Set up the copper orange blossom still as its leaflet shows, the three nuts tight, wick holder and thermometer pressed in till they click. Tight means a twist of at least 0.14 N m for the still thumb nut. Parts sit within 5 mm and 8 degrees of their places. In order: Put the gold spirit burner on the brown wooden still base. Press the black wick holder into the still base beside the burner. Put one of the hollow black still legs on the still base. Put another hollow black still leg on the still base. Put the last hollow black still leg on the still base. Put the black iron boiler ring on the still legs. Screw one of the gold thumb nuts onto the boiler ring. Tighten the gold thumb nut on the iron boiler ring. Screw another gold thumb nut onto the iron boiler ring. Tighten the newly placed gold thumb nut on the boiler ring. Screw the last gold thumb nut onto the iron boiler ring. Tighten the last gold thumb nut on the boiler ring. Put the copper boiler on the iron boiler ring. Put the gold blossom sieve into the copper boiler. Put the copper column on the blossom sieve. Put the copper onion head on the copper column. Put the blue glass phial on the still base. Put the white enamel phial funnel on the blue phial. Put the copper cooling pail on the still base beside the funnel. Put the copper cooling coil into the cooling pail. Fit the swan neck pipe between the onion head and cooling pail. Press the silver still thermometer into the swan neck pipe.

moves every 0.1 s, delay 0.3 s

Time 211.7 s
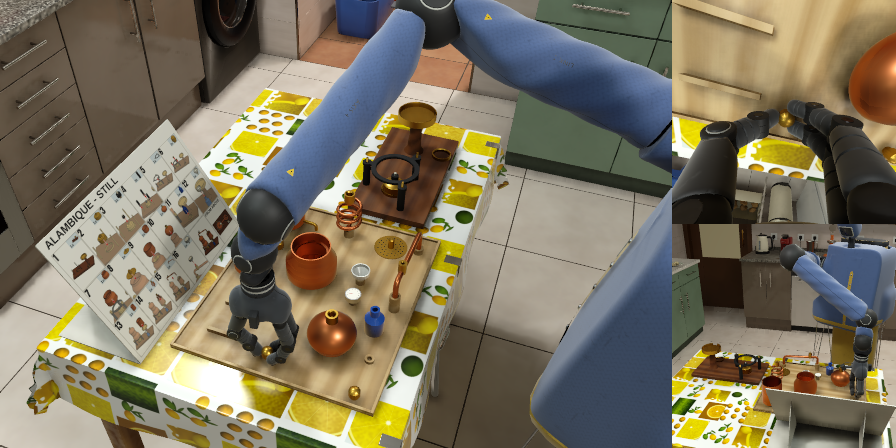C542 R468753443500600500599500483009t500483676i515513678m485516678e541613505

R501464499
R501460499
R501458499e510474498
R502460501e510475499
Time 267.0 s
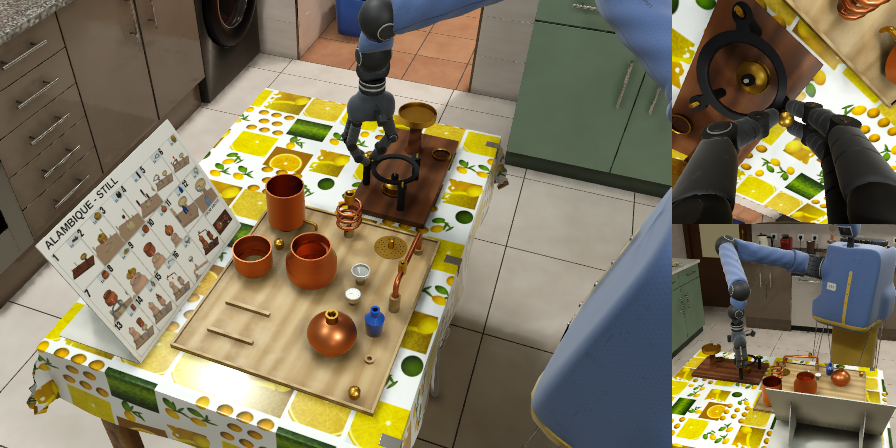C542 R522734572500600500402500480007t500483676i515512678m485515678e625613580

R500498499500514500500i500494498m500487495
R500498499499508500500
R500498499500503500500
hold
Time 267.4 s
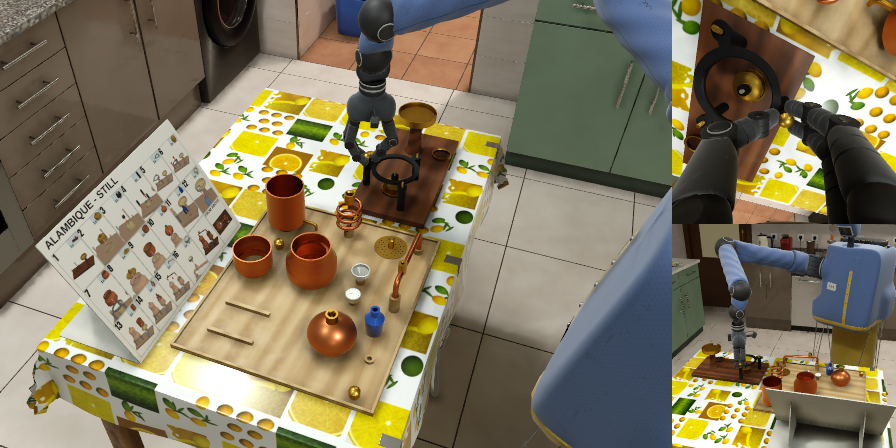C542 R522734572500600500400500503007t500483676i515510677m485516679e626615580

hold
hold
R500498499500506500500t500519491i500492496m500481492
R500498499500511500500t500520491i500491496m500480492e498500499
R500497499500511500500t500521490m500479491e496493497
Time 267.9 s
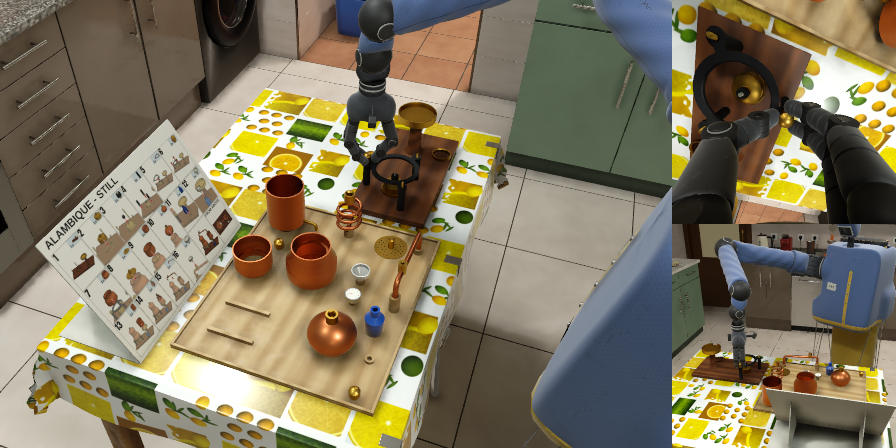C542 R522734572499600500400499507007t500483676i515509677m485516679e626616581

R500497499500511500500e495489496
R500497500500512500500e496494497
R500497500500511500500
R500497500500508500500
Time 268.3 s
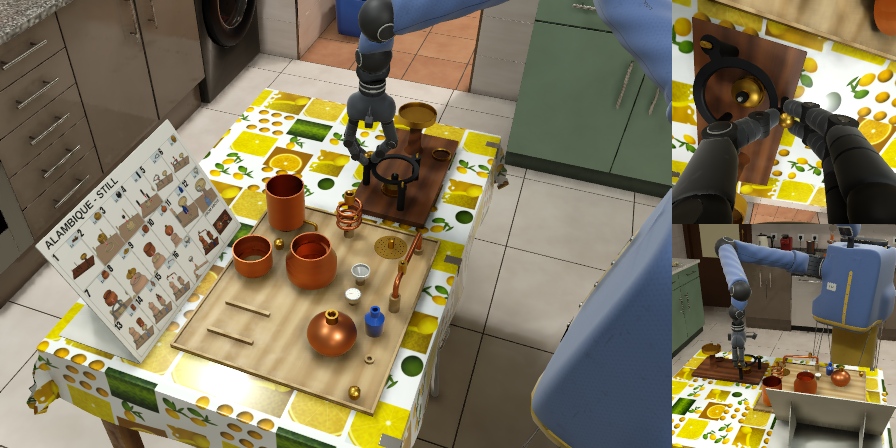C542 R522734572499600500401499517006t500484676i515508677m485516679e626615580

hold
hold
hold
hold
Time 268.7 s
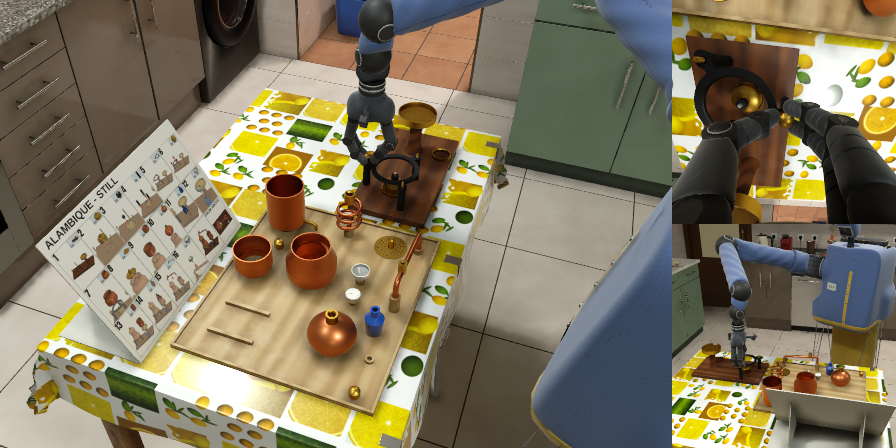C542 R522734572500600500406500533005t500484676i515508677m485516679e625613580

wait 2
Rt500511496i500497499m500489496
Rt500499500i500499500m500499500
Rt500499500i500501500m500501500
Rt500498500i500503500m500502500
Rt500497499i500504499m500503499
Rt500493499i500513500m500507499
Rt500492500i500515500
Rt500496501i500515501m500504500
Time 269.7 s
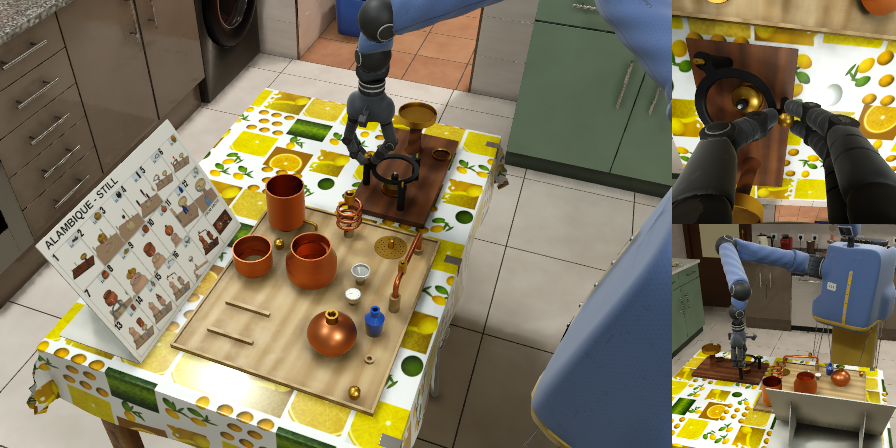C542 R522733572500600500406500534011t500481677i515510677m485519679e625613580

R500499498i500505501m500501500
Ri500500501
Rm500499500
Ri500498500
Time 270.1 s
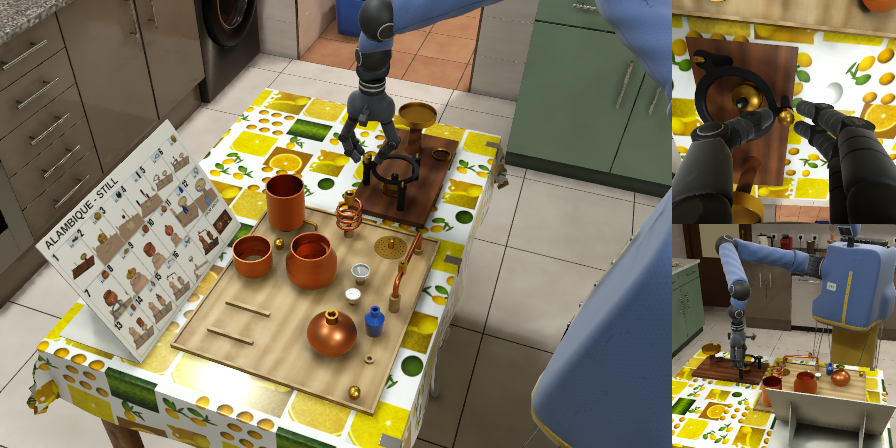C542 R522733572500600500406500534029t500474676i515525677m485525678e625613580

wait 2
R500498499500496500500
R500498499500491500500
R500498499500486500500
R500498499500482500500
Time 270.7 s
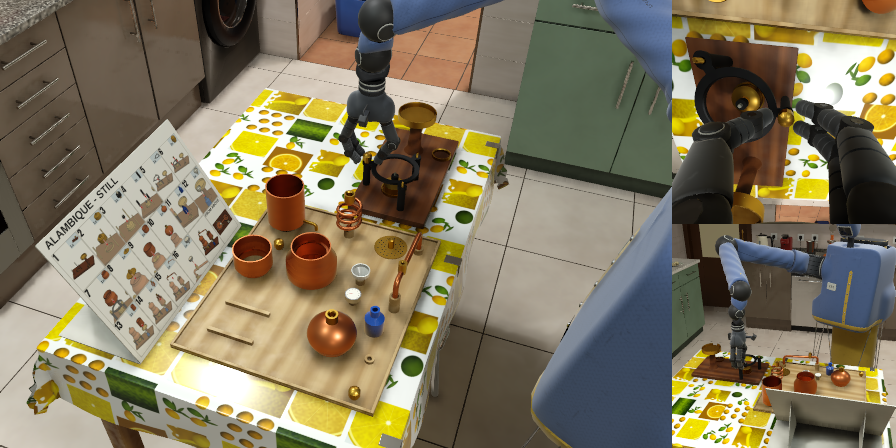C542 R522733572500600500406500534028t500474677i515524678m485524678e625613580

R500498499500478500500e496494497
R500498499500474500500e496492496
R500498499501472500500e496493497
R500499499501473500500e496495497
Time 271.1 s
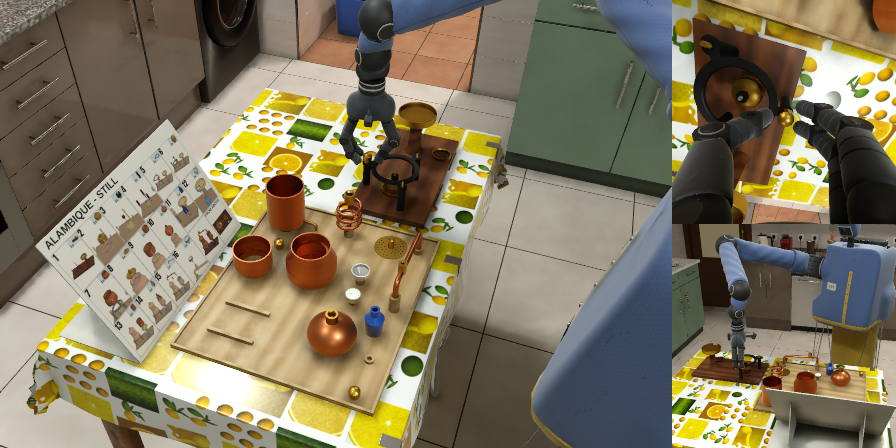C542 R522733572500600500402500518027t500474677i515524678m485524678e625612579

R499499499500476500500e497496497
R500499499500480500500e498498498
R500498499500485500500e498498499
R500498499500490500500
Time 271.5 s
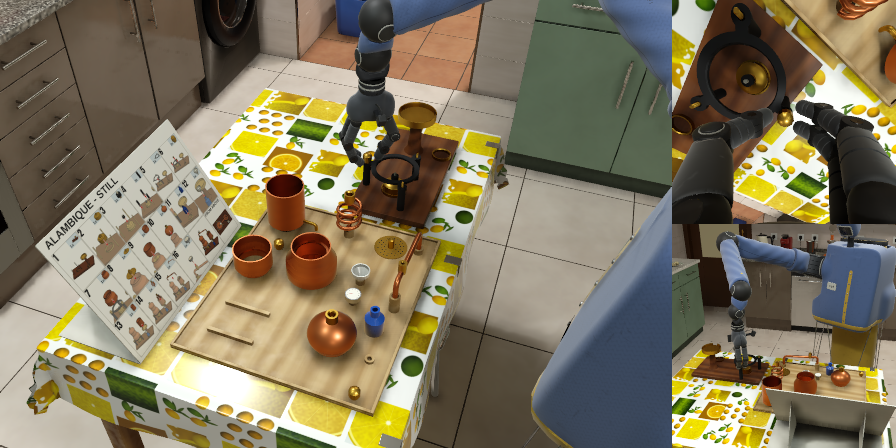C542 R522733572500600500404500473027t500474677i515524678m485524678e624608577

R500499499500495500500
hold
hold
hold
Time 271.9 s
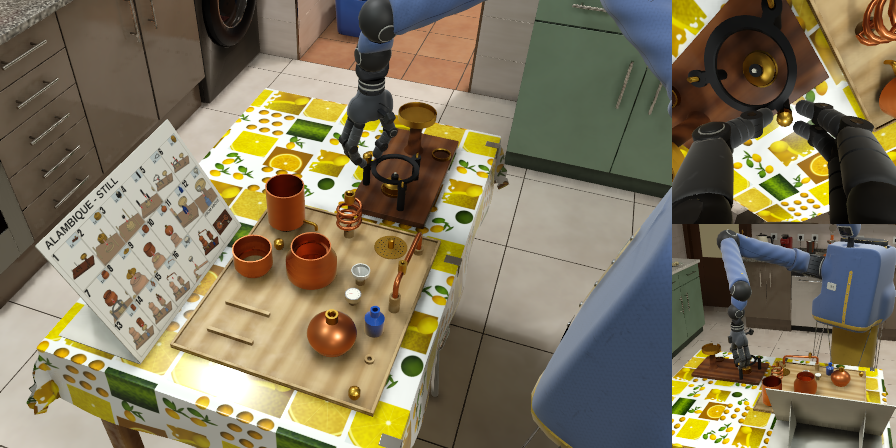C542 R522733572500600500413500451027t500474677i515524678m485524678e623606577

Rt500506500i500495500m500495500
hold
Rt500506500i500495500m500495500
Rt500506500i500495500m500495500
Rt500501500i500495500m500495500
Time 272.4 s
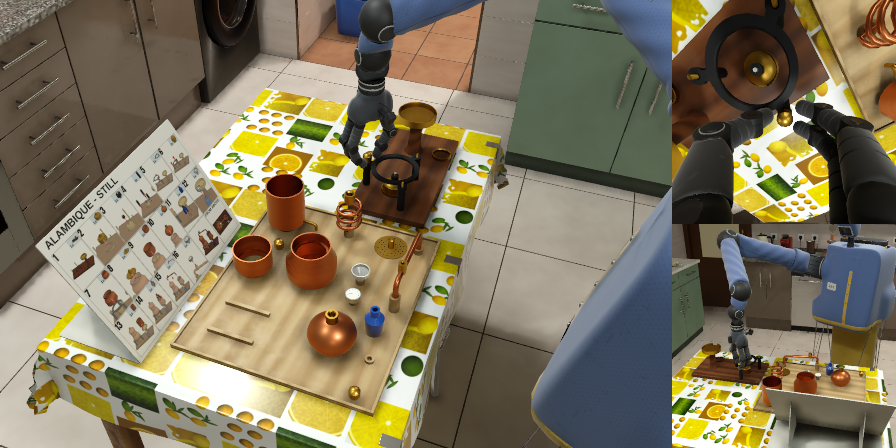C542 R522734572500600500414500449025t500476677i515523678m485523678e623606577

Ri500495500m500495500
Ri500495500m500499500
Ri500495500
Rt500503499i500499499m500498499
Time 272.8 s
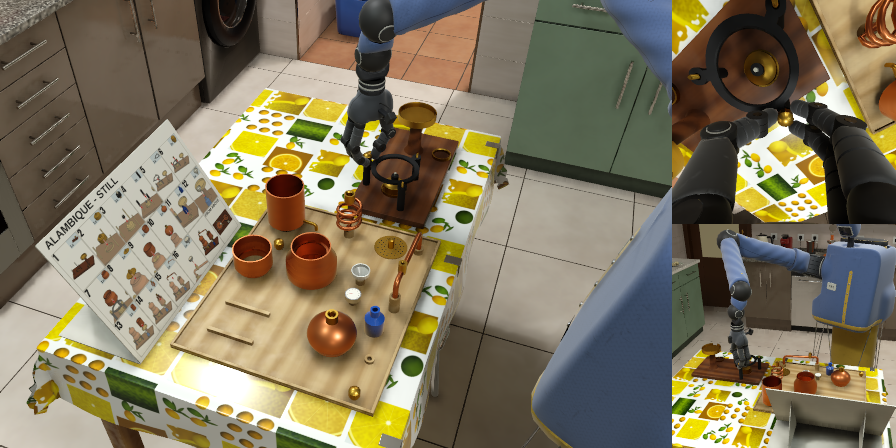C542 R522733573500600500414500449014t500481677i515518678m485517678e623606577

Rt500511496i500495497m500491497
Rt500517493i500490495m500487495
Ri500489495m500487495
Ri500490496
R500498498500504500500t500515494i500490496
R500498498500510500500
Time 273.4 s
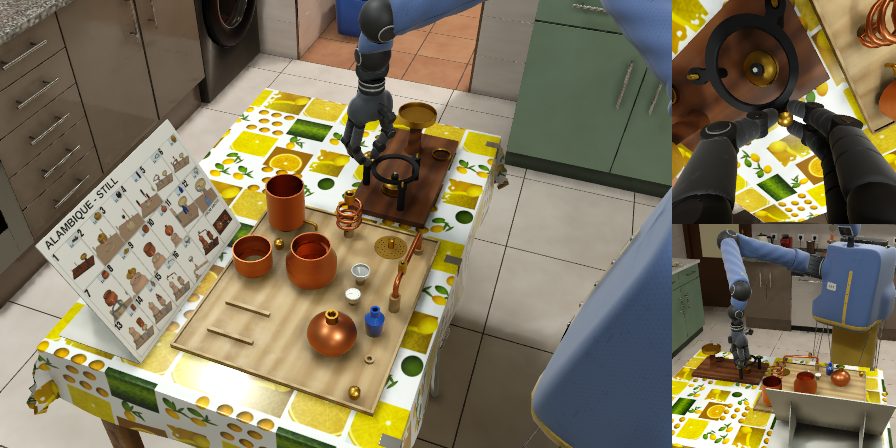C542 R522734573500600500414500449009t500482676i515513677m485514678e623606577

R500498498500514500500t500516493i500490496m500487495
R500498498500515500500
R500498498500515500500t500518492i500489496m500485494
R500498498500515500500t500520491i500488495m500483493e499504501
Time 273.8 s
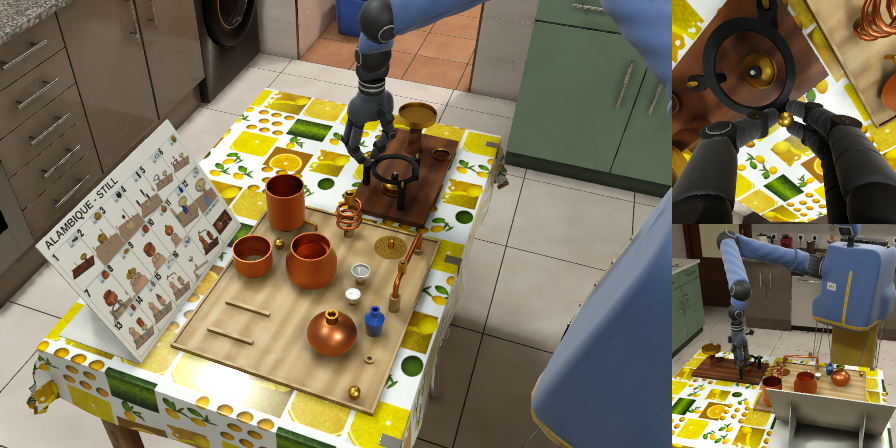C542 R522734572500600500409500458008t500482676i515512677m485514678e624607577

R500498498501511500500
R500498498501506500500t500520491m500482492
hold
hold
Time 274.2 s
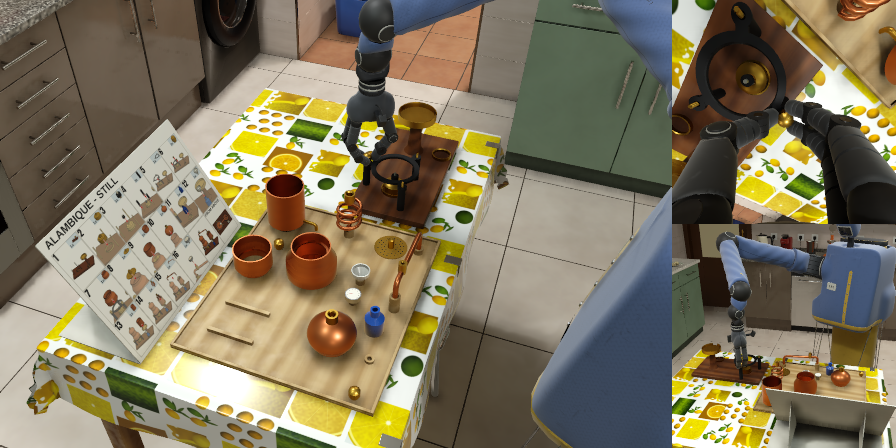C542 R522734572500600500403500477007t500483676i515510677m485514678e624609578

hold
hold
R500498498500506500500
R500498498500513500500
R500498498500516500500
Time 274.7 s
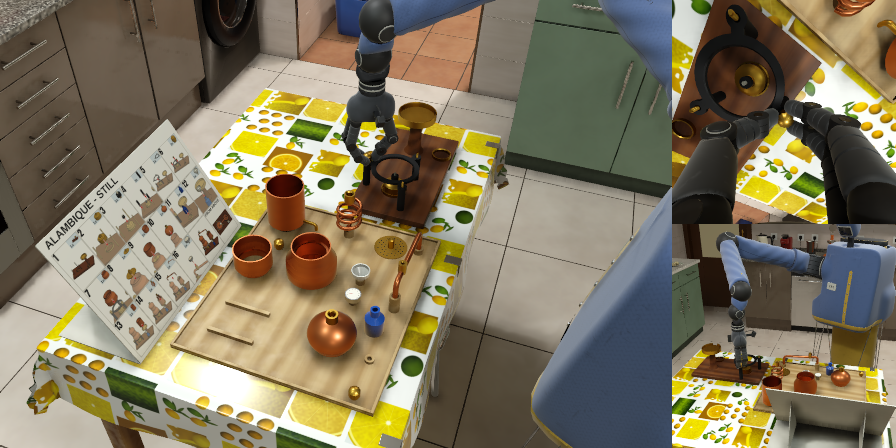C542 R522734572500600500402500482007t500483676i515510677m485515678e624609578

R500497498500516500500
R500497498500515500500
R500497499500514500500
R500497499500509500500i500493497m500480492
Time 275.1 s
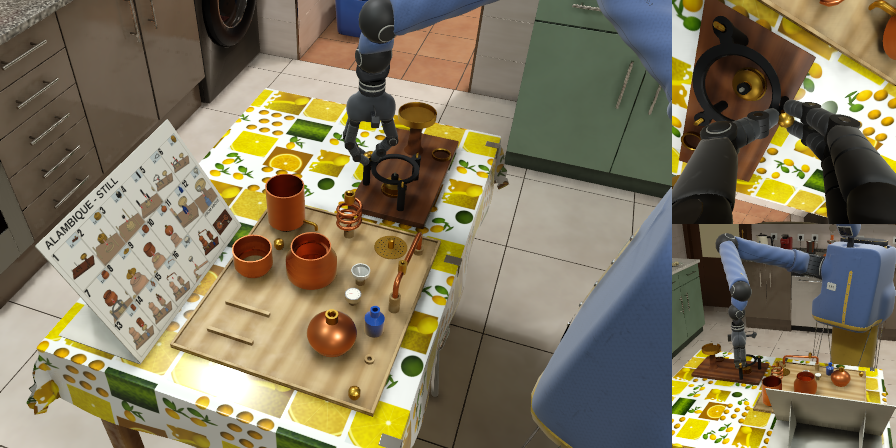C542 R522734572500600500400500500006t500483676i515509676m485515678e625610579

hold
R500497499500501500500
hold
Rm500479490
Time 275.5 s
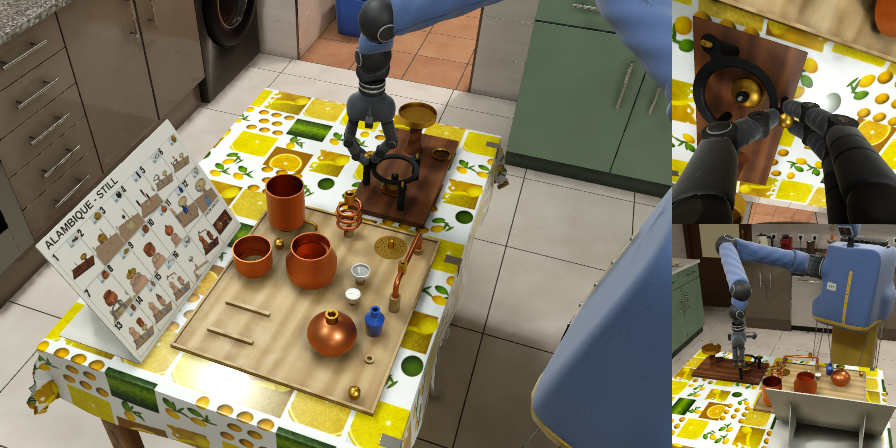C542 R522734572500600500401500516005t500484676i515507676m485516678e625612579

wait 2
Rt500510496i500497499m500489496
Rt500501500i500500501m500500501
Rt500499500i500501500m500501500
R500498500t500498500i500503500m500502500
Rt500497499i500504499m500503499e497499499
Rt500492499i500513500m500507499
Rt500492500i500517501m500507499
